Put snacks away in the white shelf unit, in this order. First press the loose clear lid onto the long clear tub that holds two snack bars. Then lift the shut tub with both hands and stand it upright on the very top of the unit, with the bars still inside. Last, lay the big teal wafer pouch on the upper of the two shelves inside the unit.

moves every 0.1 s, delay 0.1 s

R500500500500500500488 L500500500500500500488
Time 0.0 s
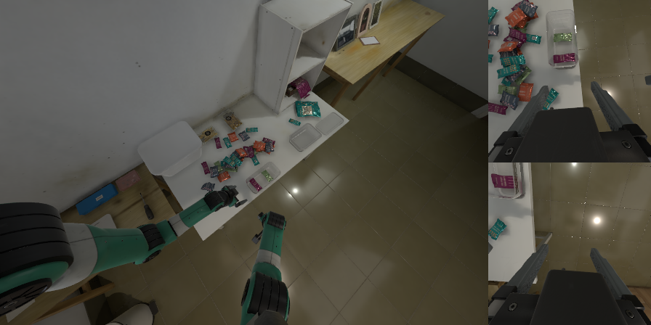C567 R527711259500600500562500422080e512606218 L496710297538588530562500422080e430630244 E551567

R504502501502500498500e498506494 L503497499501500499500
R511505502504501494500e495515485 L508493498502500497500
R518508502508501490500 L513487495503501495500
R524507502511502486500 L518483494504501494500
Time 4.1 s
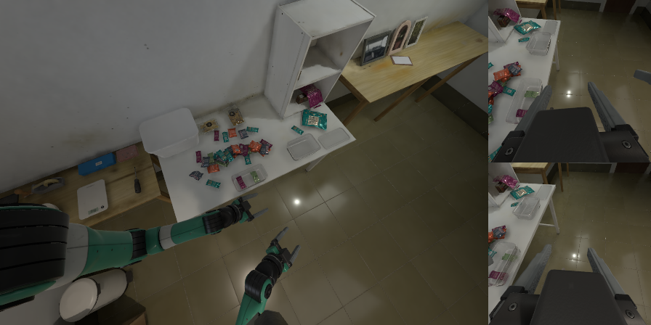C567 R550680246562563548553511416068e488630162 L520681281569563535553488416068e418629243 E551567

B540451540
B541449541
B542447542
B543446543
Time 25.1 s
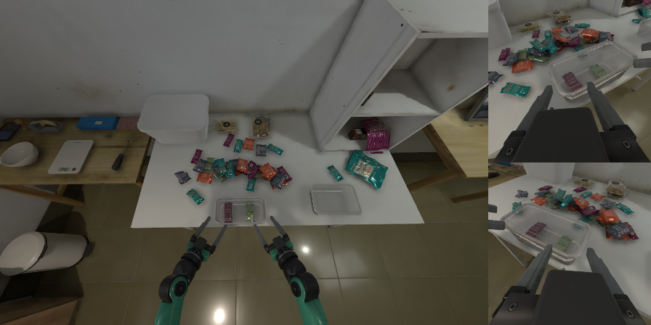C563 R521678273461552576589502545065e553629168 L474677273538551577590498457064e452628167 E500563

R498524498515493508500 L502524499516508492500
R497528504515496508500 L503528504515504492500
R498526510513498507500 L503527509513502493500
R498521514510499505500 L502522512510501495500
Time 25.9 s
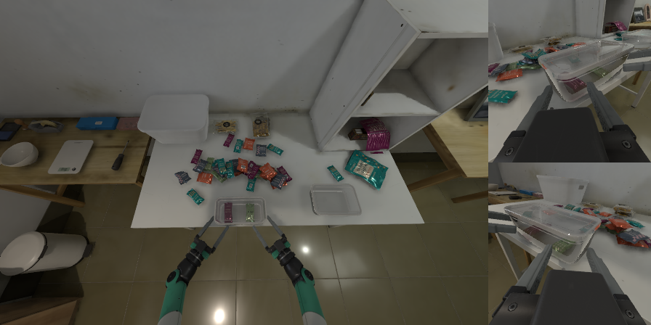C563 R519691276447523581584501555065e551631186 L475691276552523582585499447064e451631187 E500563

R492502501 L509502501
R495501499
hold
hold
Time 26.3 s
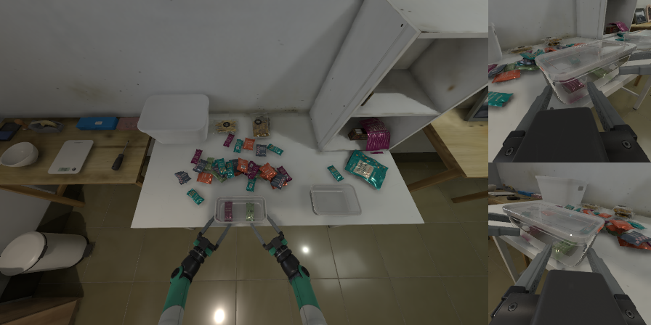C563 R517692278448523582584500554066e551631190 L478692278551523583585499448066e450631189 E500563

R496501499499498500491 L503501499500501500491
hold
R497500500 L503500500
R495500501500498500500 L505500501
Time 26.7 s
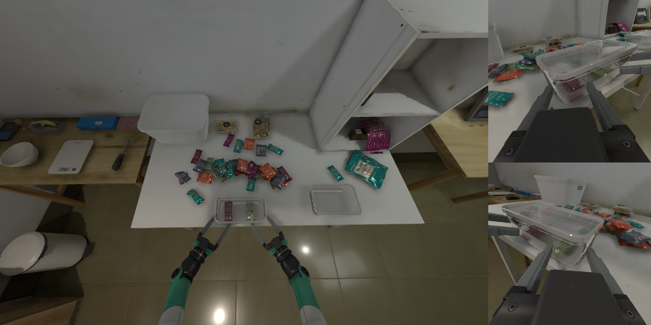C563 R517692278448523582584500553063e551631189 L477692278551522583586499448063e450631189 E500563

R495498501 L505498502
R495487502 L505487502
R495474503500498500505 L505474503500502500505
R495462506 L505462506
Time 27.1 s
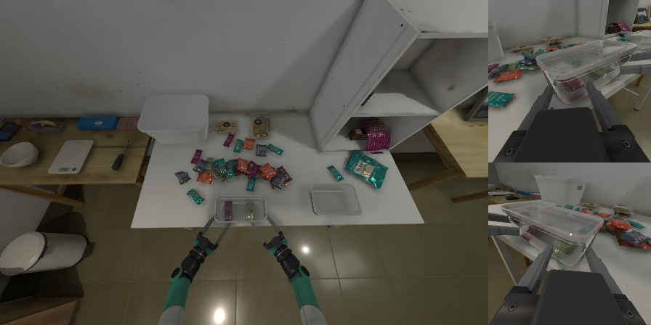C563 R517691279448523582585501553062e551631189 L477691279551523583586499448062e451631188 E500563

R496455511 L506455511
R497448520 L507448520501503500500
R499445527 L510445527
R502446536 L513447535
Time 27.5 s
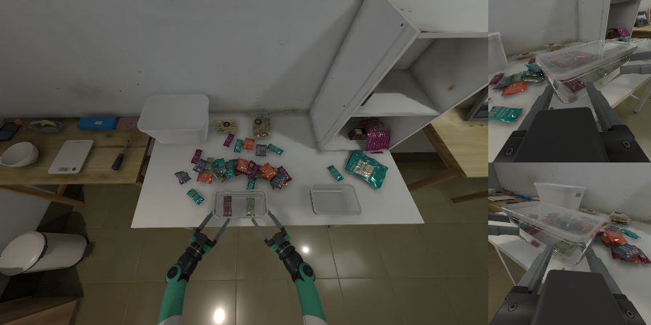C563 R517678282448524582585501553062e551630180 L477678282551523583586499448062e452630180 E500563

R506450543 L517451542
R508454548 L519454547
R509456551 L521455550
R509457551500499500500 L521456550
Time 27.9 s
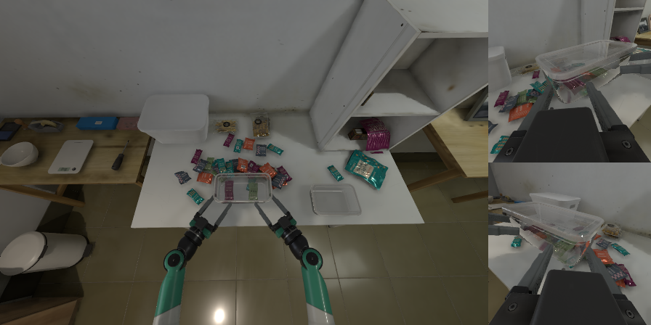C563 R521661296448523582584500554062e551631186 L480661295551523583585499448062e451631185 E500563

R508458551 L521457550
R508458551 L522457549
R508458550500499500500 L522457549
R508458550 L522457549
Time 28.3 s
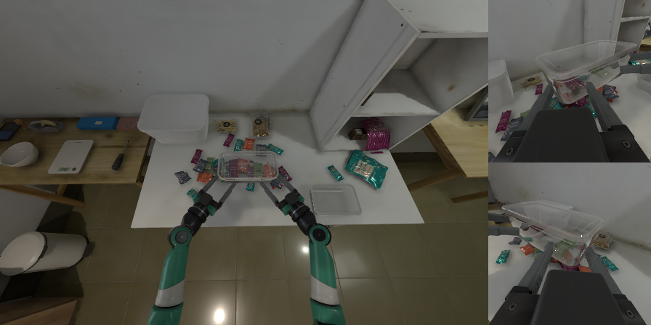C563 R525647313448523582584500554061e553629201 L485647312551522583586499448062e451629200 E500563

R508458551 L522457549
R507458551 L522457549
R507458551 L523457549
R507460549 L523458547
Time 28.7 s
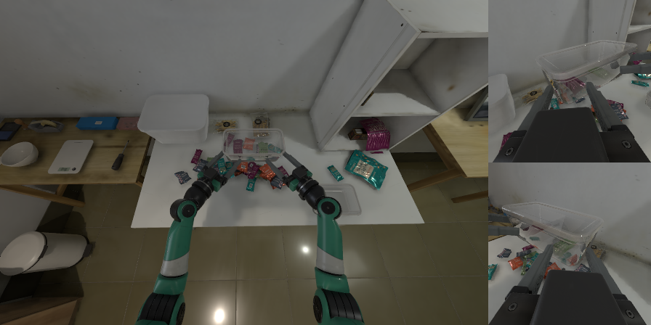C563 R530632330448522582584501554061e555623219 L490632329551522583586499448062e453624217 E500563

R506462546 L522461544
R503468538 L520467536
R500476529 L517474527
R497486517 L513484515
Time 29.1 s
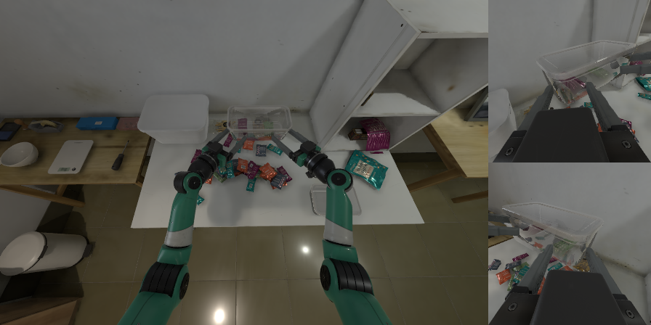C563 R535619345448522582585501553061e559612235 L495619345551522583586499448062e456613233 E500563

R494494508
hold
hold
hold
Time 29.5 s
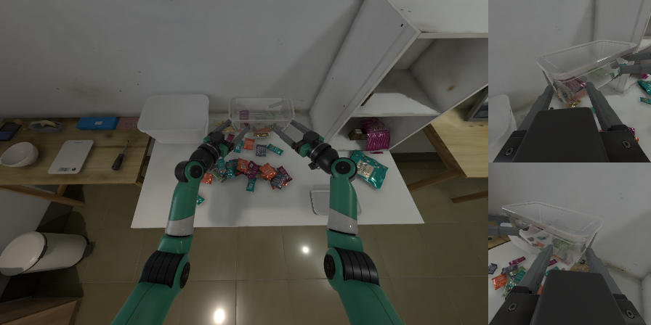C563 R536616350448523582585501553061e560608239 L496616349551523583586499448062e457609238 E500563

R492498501 L509497498
R492495500e497494501 L509494498e501492502
R492490500e497488501 L509488498e501486502
R492485500e497482501 L508483498e501480502
R492480500e497478501 L508479498e501476502
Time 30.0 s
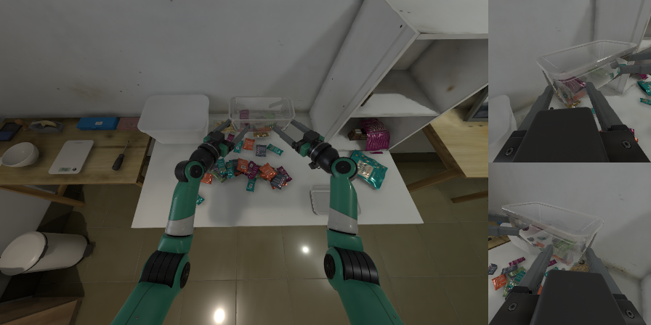C563 R536615350448523582585501553061e560608239 L496615349551523583586499448062e457609238 E500563

R492475500e497475501 L508474498e501473502
R492471500e497472502 L508469498e501471502
R492468501e497471502 L508467499e501470503
R492469501e497472502 L508467499e501470503
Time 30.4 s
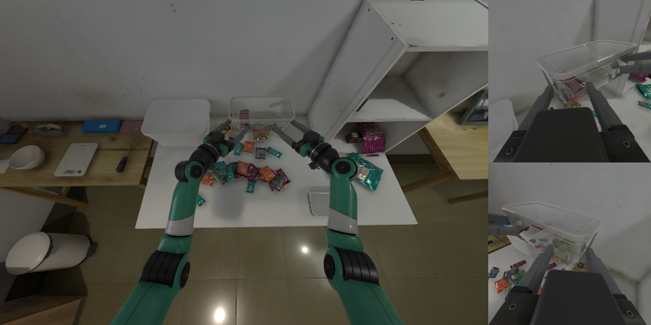C563 R536615350448523582585501553061e560608239 L496615349551523583586499448062e457609238 E500563

R492472500e497473502 L508470498e501472502
R492474500e497473501 L508472498e501472502
R492475500e497473501 L508473498e501472501
R492475500e497473501 L509474498e501472502
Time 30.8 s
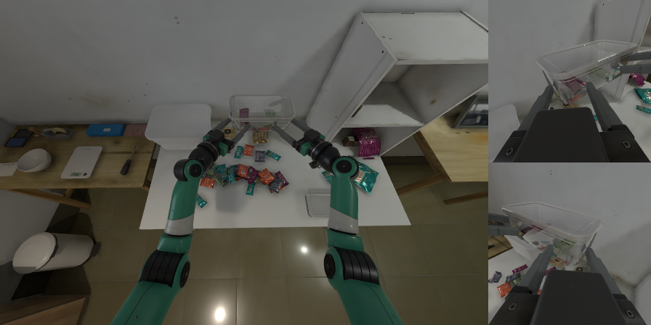C563 R536614350448523582585501553061e560608239 L496614349550523583586500448062e457609238 E500563

R492474500e497473501 L509473498e501472502
R492475500e497473501 L509475498e501472501
R492474500e497473501 L508473498e501472502
R492475500e497473501 L508474498e501472502
